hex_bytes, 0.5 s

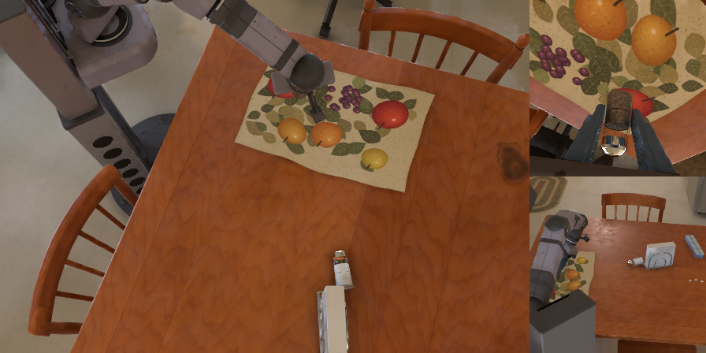R 30 1077 627, -2 90 44, -98 6 -17, 38. Camera 1166, -5 94 34, 100 5 0

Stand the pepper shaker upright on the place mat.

6998219F07E948A905D89
